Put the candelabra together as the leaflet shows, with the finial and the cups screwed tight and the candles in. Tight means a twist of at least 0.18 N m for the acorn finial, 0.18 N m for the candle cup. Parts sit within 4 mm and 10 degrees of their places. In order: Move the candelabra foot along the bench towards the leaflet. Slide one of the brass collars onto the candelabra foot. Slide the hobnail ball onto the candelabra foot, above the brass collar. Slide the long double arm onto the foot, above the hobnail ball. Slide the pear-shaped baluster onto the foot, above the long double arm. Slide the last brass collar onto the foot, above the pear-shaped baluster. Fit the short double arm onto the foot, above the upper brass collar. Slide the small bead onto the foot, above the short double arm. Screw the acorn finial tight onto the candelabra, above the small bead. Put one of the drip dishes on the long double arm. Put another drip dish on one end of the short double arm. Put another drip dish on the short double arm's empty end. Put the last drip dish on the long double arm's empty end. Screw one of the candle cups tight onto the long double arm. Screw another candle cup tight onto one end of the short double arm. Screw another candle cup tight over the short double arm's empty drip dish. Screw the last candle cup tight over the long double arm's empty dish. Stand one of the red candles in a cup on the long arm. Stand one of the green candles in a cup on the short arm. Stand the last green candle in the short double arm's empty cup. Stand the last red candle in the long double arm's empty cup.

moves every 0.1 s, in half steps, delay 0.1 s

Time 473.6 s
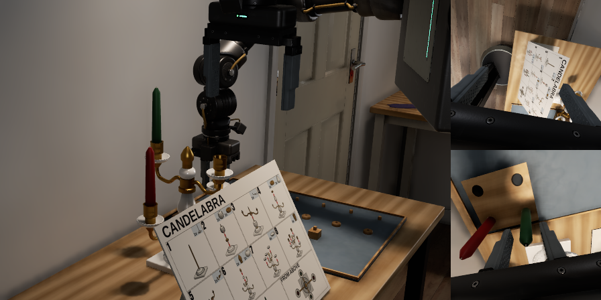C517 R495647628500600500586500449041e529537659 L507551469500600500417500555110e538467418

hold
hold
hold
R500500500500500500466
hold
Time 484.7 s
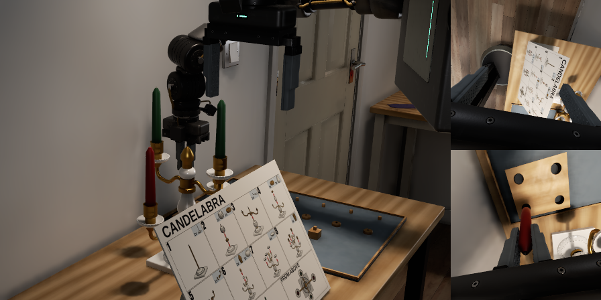C517 R476637639500600500586500449017e524532653 L507551469500600500417501555110e538467418

R533416478e519438536
R548398468e527428540
R557382460e530420538
R561380455499500498500e530424531
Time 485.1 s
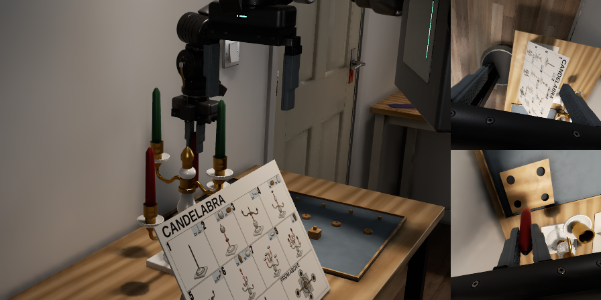C517 R483620634499600500586501449017e528521660 L507551469500600500417501555110e538467418

R557384445e521430517
R555400437e512440504
R541432432e496458486
R528466434e485480477
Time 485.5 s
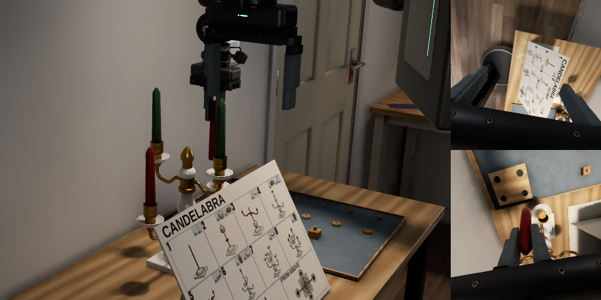C517 R495599623499600500586501449017e533508664 L507551469500600500417501555110e538467418

R513500448e478500474
R503520465e479508476
R499520484e487508484
Re496506493
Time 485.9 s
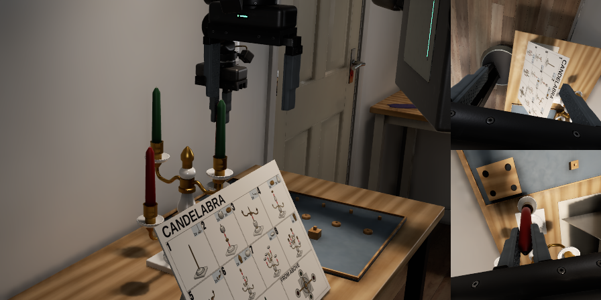C517 R497599613500600500586500449017e529506659 L507551469500600500417500555110e538467418

hold
hold
hold
R502512496
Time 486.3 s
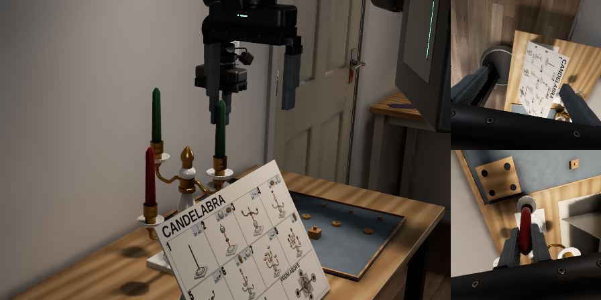C517 R497599613500600500586500449017e529507659 L507551469500600500417500555110e539467418

R503524493
R504530495
R502524499
R500514500
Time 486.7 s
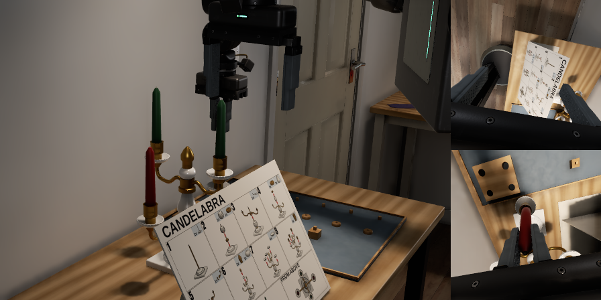C517 R497604612500600500586500449017e528509658 L507551469500600500417500555110e539467418

hold
R502500499
hold
hold
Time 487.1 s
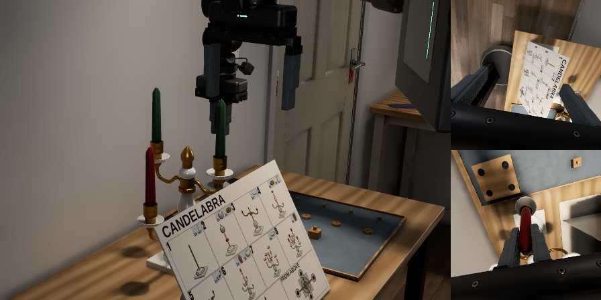C517 R497605612500600500586500449017e528510658 L507551469500600500417500555110e539467418

R502510499
R503520501
R501524502
R500520500
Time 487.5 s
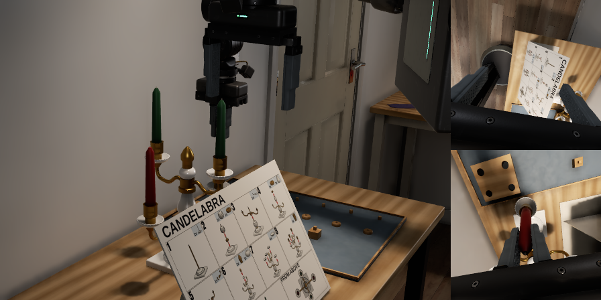C517 R497607612499600500586501449017e528512658 L507551469500600500417500555110e539467418

R500514500
R500506500500500500525
hold
hold
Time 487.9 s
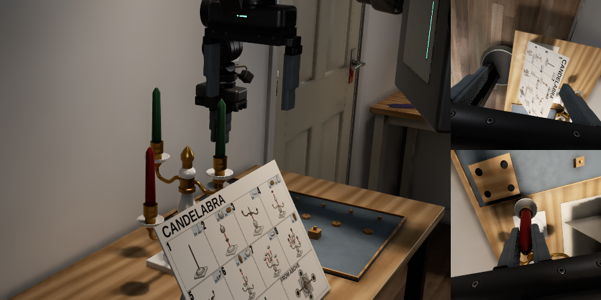C517 R497610612500600500586500449018e527514658 L507551469500600500417500555110e539467418

hold
hold
hold
R500496500
R502478499
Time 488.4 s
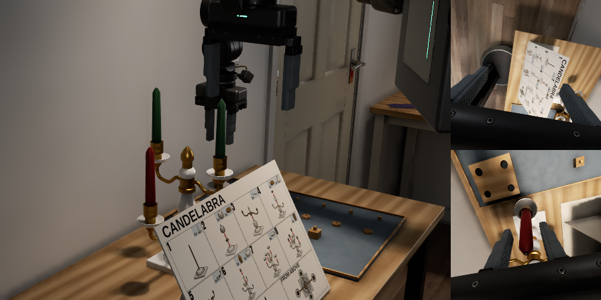C517 R497610612500600500586500449042e527514658 L507551469500600500417500555110e539467418

R501456497
R502436499
R503426501500500500540e512446504
R500416500500500500540e514422496
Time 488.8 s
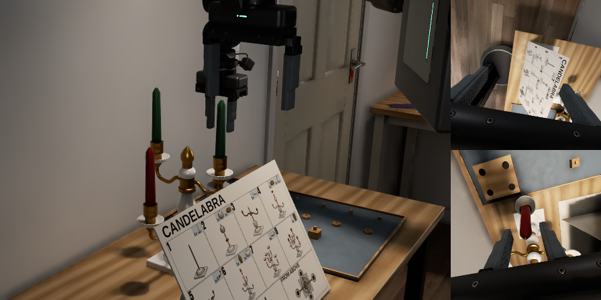C517 R497600612499600500586500449042e528509659 L507551469500600500417501555110e539467418

R499410498500500500540e516418492
R499420498502500499540e514436493
R500442500501500497532e512452492
R500470500
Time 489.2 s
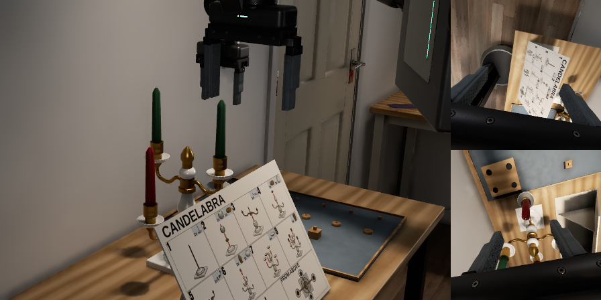C517 R497584612500600500586501449079e532495658 L507551469500600500417501555110e538467418

R498490501
R499500503500500500500
hold
R500500500
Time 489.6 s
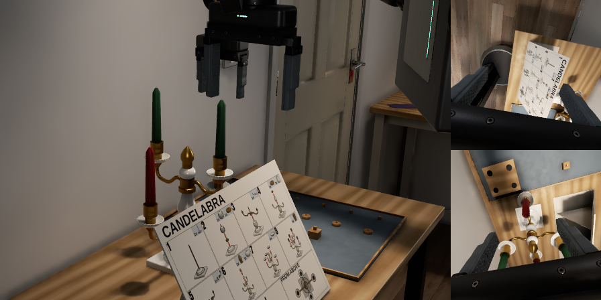C517 R497582612500600500586500449089e532491657 L507551469500600500417501555110e538467418

hold
hold
hold
hold
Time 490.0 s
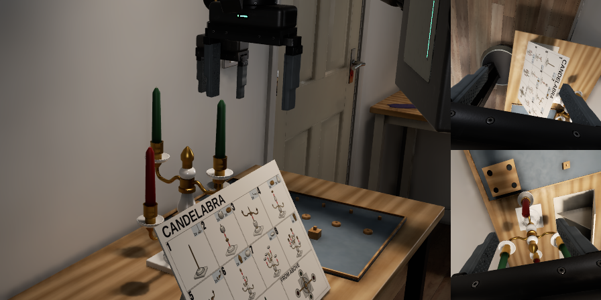C517 R497582612500600500586500449089e532491657 L507551469500600500417500555110e538467418

hold
hold
hold
hold
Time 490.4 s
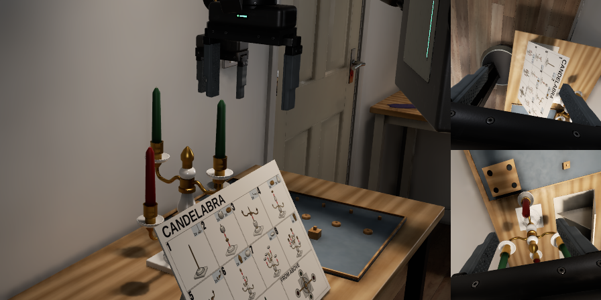C517 R497582612500600500586500449089e532492657 L507551469500600500417500555110e538467418

hold
hold
hold
hold
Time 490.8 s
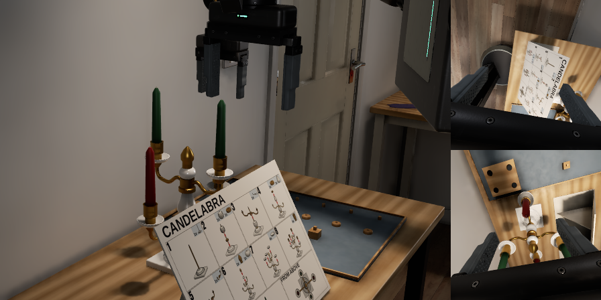C517 R497582612500600500586500449089e532492657 L507551469500600500417500555110e538467418

done
